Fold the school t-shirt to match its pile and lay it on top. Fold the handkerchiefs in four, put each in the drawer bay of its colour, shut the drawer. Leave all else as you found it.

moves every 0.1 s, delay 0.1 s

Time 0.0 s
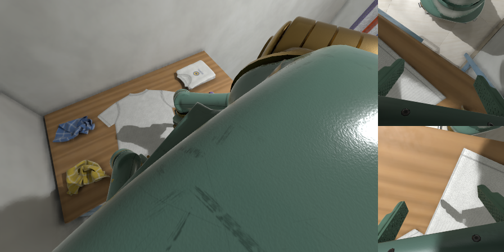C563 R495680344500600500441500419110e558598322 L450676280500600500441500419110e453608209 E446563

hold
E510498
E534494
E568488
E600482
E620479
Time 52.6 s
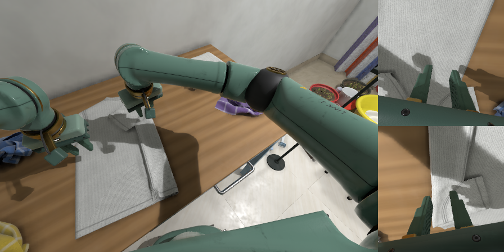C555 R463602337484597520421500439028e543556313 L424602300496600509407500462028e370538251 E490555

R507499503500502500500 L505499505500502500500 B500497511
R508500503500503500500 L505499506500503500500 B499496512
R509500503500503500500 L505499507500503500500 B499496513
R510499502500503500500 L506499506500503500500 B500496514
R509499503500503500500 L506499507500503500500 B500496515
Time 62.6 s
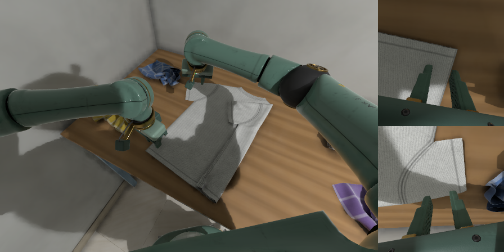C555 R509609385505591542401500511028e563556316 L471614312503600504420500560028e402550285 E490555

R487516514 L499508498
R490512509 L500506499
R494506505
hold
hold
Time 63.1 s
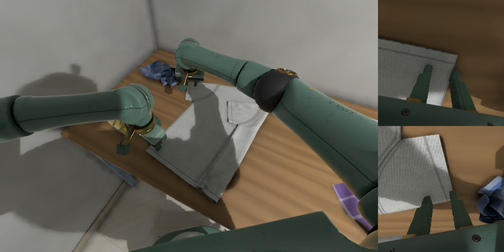C555 R503616391505590542401500511028e549558314 L471617312503600504420500560028e402553284 E490555

R501499500501500500500
hold
hold
R501503500 L498503497
R502506500 L496507494
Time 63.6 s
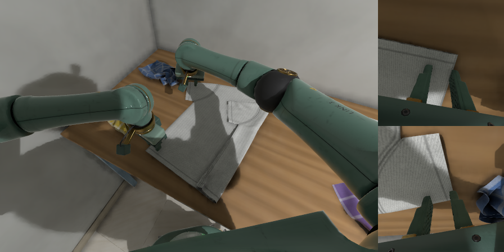C555 R503616391505590543401500511028e549558314 L471617312503600504420500560028e402553284 E490555

R501508499 L496508494
R501507499 L498507496
R501506499 L500506498
R500504499 L500504499
R500502499 L500502499
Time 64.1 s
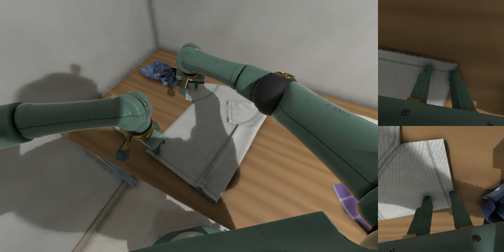C555 R504620391505590543401500511028e548559314 L469621310503600504420500560028e401555283 E490555

hold
R500502500
hold
hold
R500502500500500500497 L500501500500500500497
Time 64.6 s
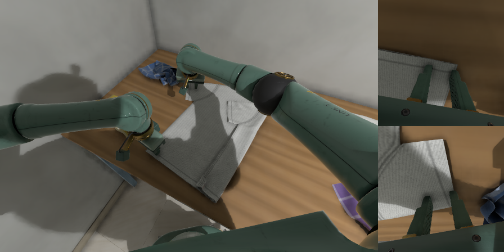C555 R504620391505590543401500511028e548559314 L469621310503600504420500560028e401555283 E490555

hold
L500501500500500500497
R500502499500500500497
L499501500500500500497
R501502499499500500497
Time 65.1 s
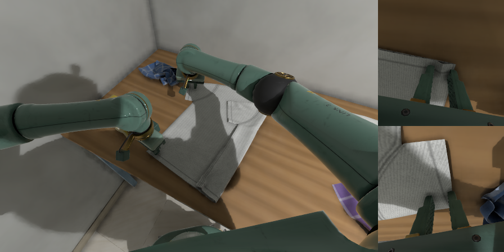C555 R504620391504590544401499511022e548559314 L469621310504600504420500560020e400555283 E490555

L500501500500500500497
R500502500500500500497
L500501500500500501497
R501502500500500500497
L499501501500500500497
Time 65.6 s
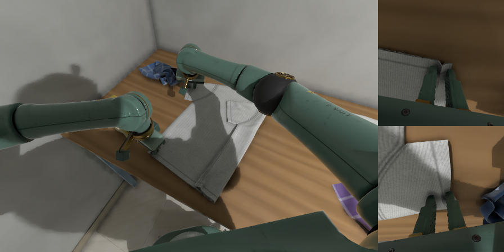C555 R504620391504590544401499511014e548560314 L469621310503600504420500560015e400555283 E490555

R501502500499500500497
L500501500500499500497
R500502500500500500497
L500501500500500500497
R500502499500500500497
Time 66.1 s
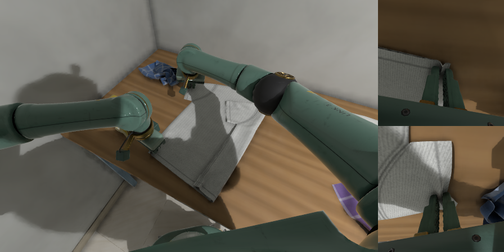C555 R504620391504590543401499511007e548559314 L469621310504600504420501559003e401555283 E490555

hold
hold
hold
hold
R501496499500500500490 L499498500501500501500
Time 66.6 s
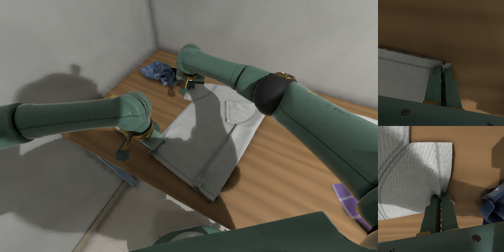C555 R504620391504590544401499511004e549560314 L469621310504600504420501560003e400555283 E490555

R501490498501500501500 L500495499502500502500
R502482498502500503500 L501492499502500503500
R503477496503500504500 L502489498502500504500
R506473495503500505500e528491504 L504487498503500504500e506492506
R510471493503500505500 L505487496503500504500
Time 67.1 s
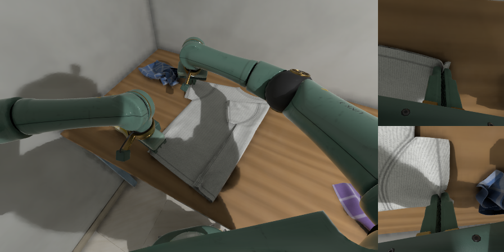C555 R505612390500588547401495510003e556558315 L470617309499600507420495560003e402552284 E490555

R514471490503500505500 L506487495504500505500
R517471487504500505500 L507487494504500505500
R521473484504500506500 L509488493504500505500
R524475482504500506500 L510489492503500505500
R527479480503500506500 L511491491503500506500
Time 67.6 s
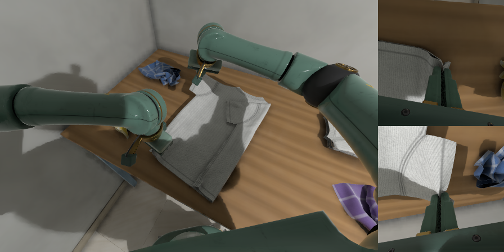C555 R513597384491584553402484510003e576555315 L474611307491599514421484559003e407546288 E490555

R529482479503500506500 L512492491504500506500
R530487478504500506500 L513494491504500505500
R531492478504500506500 L513495490503500505500
R531498477504500506500 L513497490503500505500
R531502477504500506500 L513500490504500505500
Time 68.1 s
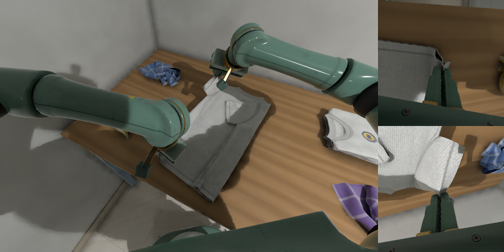C555 R529590373483579559404473508003e599554306 L480608302481596520423473557003e419539294 E490555

R531506477504500506500e538498470 L512502490504500505500
R530510478504500506500 L511504490504500505500
R527515479504500506500 L510505491504500505500
R525518480504500506500 L510507491504500505500
R522521482504500506500 L509508493503500505500
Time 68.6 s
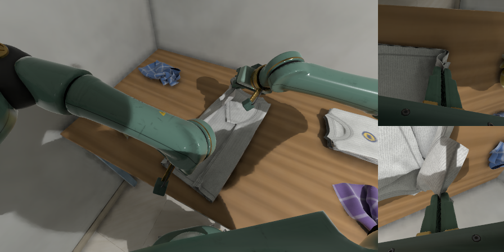C555 R544595361474571565408462505003e619554290 L486609297472592527426461555003e433535297 E490555

R519524485504500505500 L508509494503500505500
R514525488504500505500 L506509495504500505500e522505500
R511525491504500505500 L504510496504500505500
R508522494503500505500 L502509497503500504500
R505520496503500504500 L501508498502500503500
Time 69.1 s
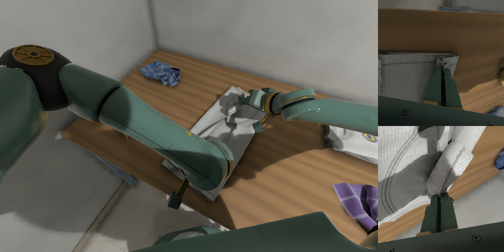C555 R553608355468564570412453503003e627555277 L489615295464587533430451552003e446536297 E490555

R502516498502500503500 L501507499502500502500
R501513499502500502500 L501505500502501502500
R501507499 L500502500
hold
L500500499
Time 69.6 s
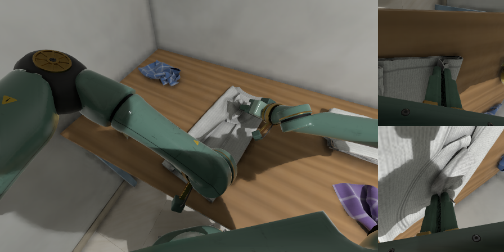C555 R554615354465560572414449501003e628558274 L490617295461585536432447551003e451538297 E490555

hold
hold
R500499500500500501500
R499499500500500500515 L500499499500499500509
R500500499498500497509 L501499499498499498500
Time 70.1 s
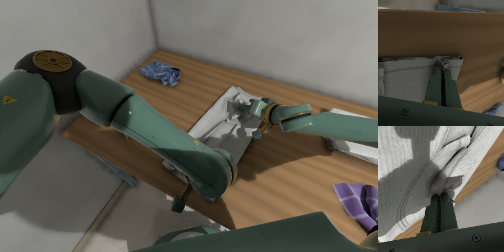C555 R554615354465560572414449501003e628558274 L490617294461585536432447551003e451538297 E490555

R501500497495500494500 L502500499496500495500
R503500497493500491500 L502500498494500492500
R504501496491500488500 L502499498493500490500
R505501495490500486500 L503500497492500489500
R506501493489500486500 L504501497492500488500
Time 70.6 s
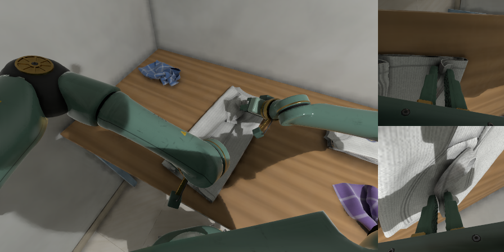C555 R555615353475572565407463506012e627557277 L491617294472592527426461555012e443540297 E490555

R506500492490500487500 L504501496492500489500
R506500492491500487500 L504500496492500490500
R507501491491500488500e493496512 L505500496493500491500
R508503491492500490500 L505501496495500492500
R509502490494501492500 L506501495495500493500e487515495
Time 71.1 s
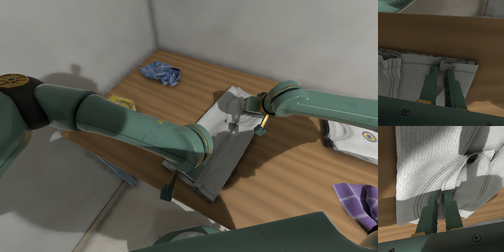C555 R559616348493586551401487510012e623556283 L493618292489598514421483559012e431548295 E490555

R509501488494500492500 L507501495495500493500
R510500487496500494500 L507500494497500495500
R512501486 L508499494
R513499487 L508498494
R511496490 L507497494
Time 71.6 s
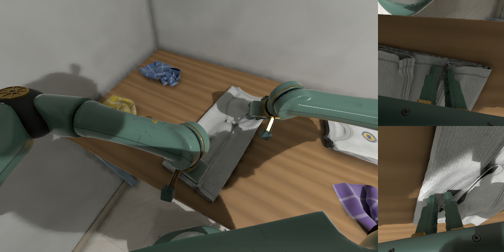C555 R565617342502589545401497511012e624554283 L497618289498600508420493559012e427553294 E490555

R508489492 L505490496
R506480494 L504481497
R504475497 L503476497
R502475498 L502476498
R501483499 L501484499
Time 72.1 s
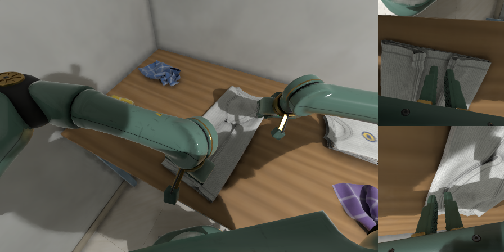C555 R568608339502589546401497511012e628549278 L500610288498600509420493559012e430547296 E490555

L500493499
hold
hold
hold
hold
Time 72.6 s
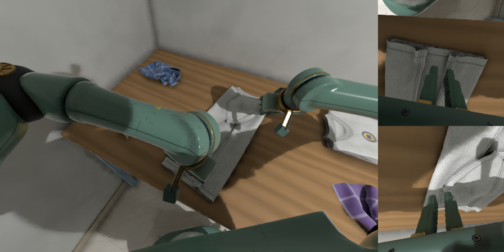C555 R568605339502589545401497511012e629548277 L500607287498600509420493559012e431543296 E490555

R499499500
hold
hold
hold
E503499
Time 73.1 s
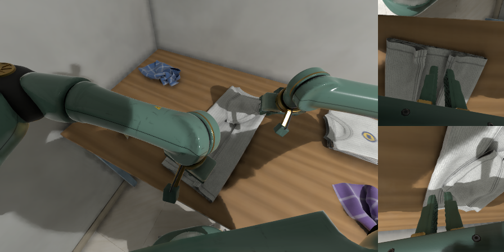C555 R568605339502589545401497511012e628548278 L500607287498600509420493559012e431543296 E490555

E517495
E541488
E571478
E601468
E627460
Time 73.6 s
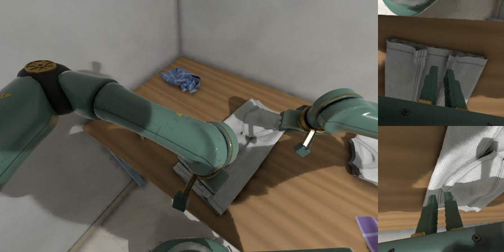C552 R587606324510589544404497529012e635549252 L510608286499600509432493573012e444544307 E501552

E648454
E661450
E666448
E663449
E653452
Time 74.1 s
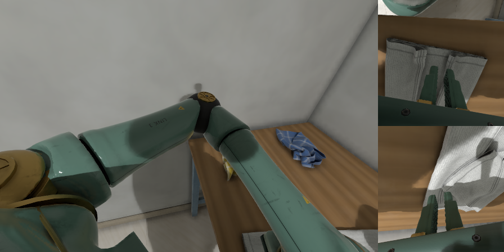C537 R627611231539589523454497589012e609554147 L546613260506600507506493600012e516549322 E547537

E634458
E610466
E580475
E547485
hold
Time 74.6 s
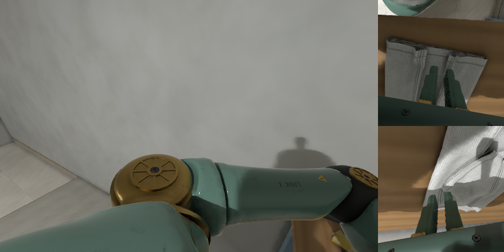C526 R604616154545589496516497599012e540558097 L556618225509600502563493577012e568554294 E583526

hold
hold
hold
hold
hold
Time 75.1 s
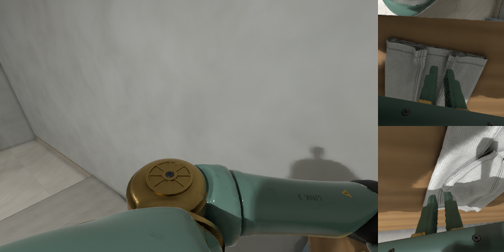C525 R600616149545589494520497598012e533559096 L556618223509600501567493574012e571554290 E586525

E499501
E486504
E462511
E431520
E400529
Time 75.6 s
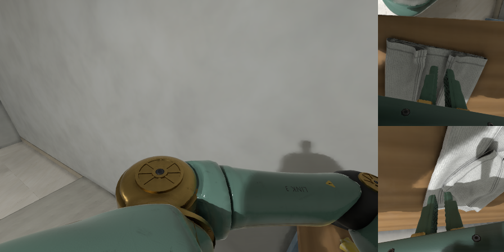C526 R607615158545589497512497599012e544558099 L556618227509600502561493579012e566553296 E581526

E373537
E353543
E341546
E339547
E346545
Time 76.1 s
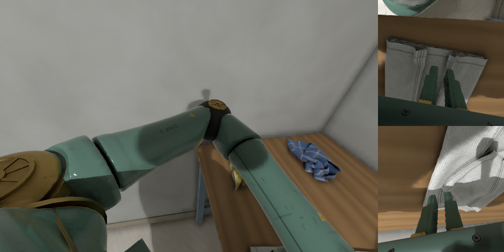C538 R626611246536589528444497583012e618553160 L542613265505600507494493600012e505549323 E540538

E362540
E386533
E417524
E450515
hold
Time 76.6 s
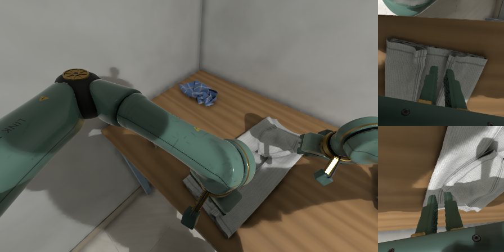C549 R590607320512589544406497533012e635550246 L512609285500600509435493576012e447545309 E503549

hold
hold
hold
hold
hold
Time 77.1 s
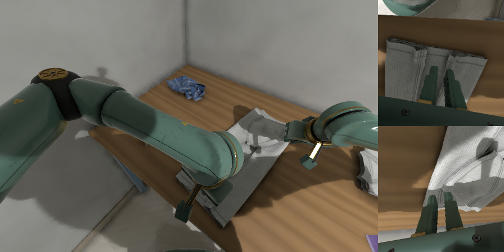C550 R585607325510589544404497528012e634549254 L509609285499600509431493572012e443545306 E500550

R502499500499499500524 L504499510500503499524
R504499499497497500500 L508498520500506498500
R507499500496496500500 L511497530501508496500e492513499
R509499500496495500500 L514497537501510495500e492517498
R509498500496494500500 L515498542501511495500
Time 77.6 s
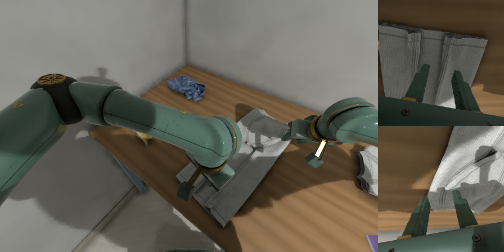C550 R588606325508591541403498523036e635548253 L513608295504600509438495578036e441547306 E500550

R509498500495494500500 L516498544502512495500
R510498500495494500500 L517497543502512494500
R510498500495494500500 L517497543502512494500
R509499500495494500500 L517497543502512494500
R509499499495494500500 L517496544502512494500
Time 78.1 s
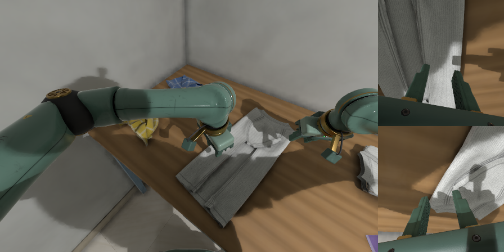C550 R593606325504594533401499512036e636546251 L522607318515599508456499590036e441554304 E500550

R510498499496495500500 L517495543502512494500
R510498499496495501500 L517496540502511494500
R508498499496495501500 L514497533502509495500
R506499500497497500500 L510498524502507496500
L506498513
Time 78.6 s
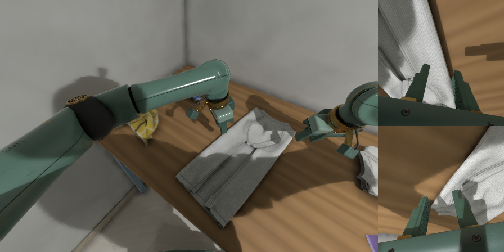C550 R597605325500597526400499503036e636545250 L529605339525597506475501597036e450557303 E500550

R501499499 L502499505501501499500
R500499499
R500499499500499500500
hold
R500500500
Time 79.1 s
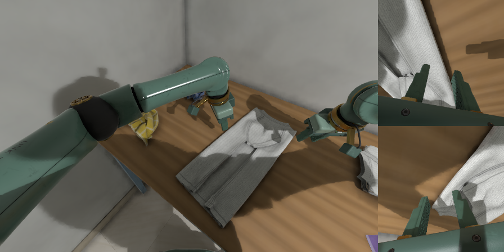C550 R598605325500597525400499502036e636545250 L530605341527596506477500597036e452557303 E500550

hold
R499500500
R498499501 L499499499 B500500498
R498499501 L497499499 B501501496
R497499502500499500500 L496499500500499500500 B501501495
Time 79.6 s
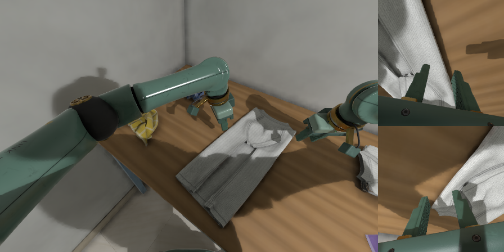C550 R598605325500597525400499502036e636545251 L530605341527596506476500597036e452557303 E500550

R496500503 L495500500500498500500 B501501494
R495499503500498500500 L495500500 B501502493
R495499504 L494500500500498500500 B502502491
R493499505500498500500 L492499500500498500500 B502502490
R493500505500498500500 L492500500500498500500 B502503489
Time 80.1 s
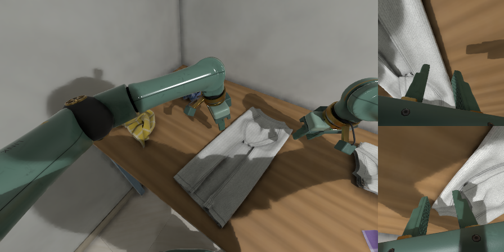C550 R595605327499597525400499499036e635546253 L527605341527596507473500596036e449557303 E500550

R492500505501497500500 L491499499500498500500 B502503488
R491499506501497500500 L489499499500497500500 B502503486
R491499507500497500500 L489500499500497500500 B502503485
R490499507500497500500 L488500500500497500500 B503504484
R488500507500497500500 L488500499500497500500 B503504483
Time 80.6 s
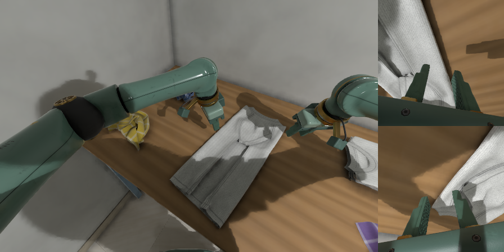C550 R591605331498597525400499494036e633548257 L522605341527596509469500595036e443558303 E500550

R487500507500496500500 L487500499499496500500 B503504482
R488499507500496500500 L487499498499496500500 B504504481
R487499508500496500500 L486499498500496500500 B504505480
R486500509500496500500 L484500499500496500500 B504505479
R484499508500496500500 L484500498500496500500 B504505479
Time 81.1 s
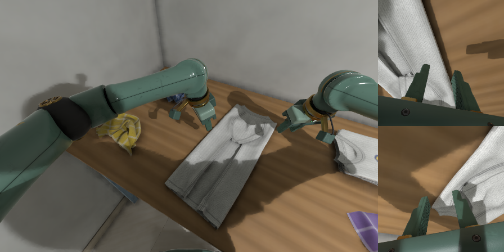C550 R584605335496597525401499487036e630550264 L515605340526596510462500593036e436558302 E500550

R485499508500496500500 L485499498500496501500 B504505478
R485500508500495500500 L484499497500495501500 B504505477
R484500508501495500500 L483499497500495500500 B504505476
R483499508501495500500e491500514 L483500497500495500500 B504506476
R482499508500495500500 L483500496500495500500 B504506476
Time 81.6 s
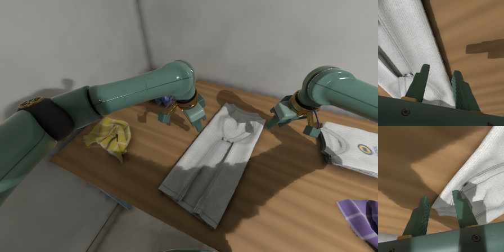C550 R576605340494597525402499478036e626552271 L506605339525596513454500589036e427558302 E500550

R482499508500495500500 L482499496500495500500 B504505476
R482499507500495500500 L482499496499495500500 B505505475
R482499507500495500500 L483500495499495500500 B505506474
R481500507500495500500 L483500495500495500500 B504506474
R481500507501495500500 L482500494500495500500 B504506475
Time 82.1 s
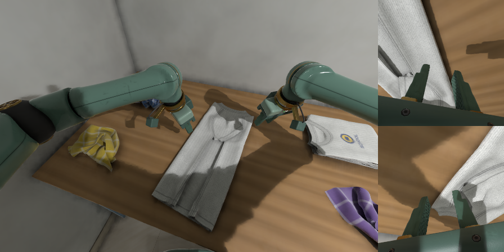C550 R566605344492597523405499469036e620553278 L497605337524596515446500584036e418558299 E500550

R481499506501495500500 L483499493500495500500 B505506475
R481499506500495500500 L483500494500495500500 B505506474
R481500505500495500500 L483500494500495500500 B505506474
R481499504500495500500 L483499493500496500500e486502493 B504505475
R481499504500495500500 L484499493499496501500 B504505476
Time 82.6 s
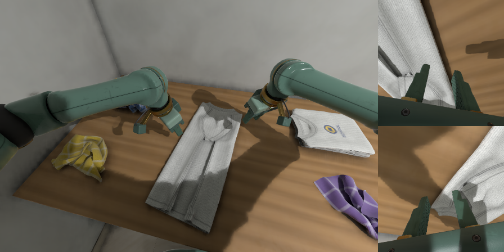C550 R556605347490597523408500461036e614555284 L488605334522596517439500579036e409557296 E500550

R482499504500495500500 L485500493499495501500 B504506476
R482499505501495500500 L484500493500495500500 B504506476
R482499504501496500500 L484500492500495500500 B504505477
R483499502500496500500 L486499492500496500500 B504505478
R484500502500496500500 L487499493500496500500 B504505478
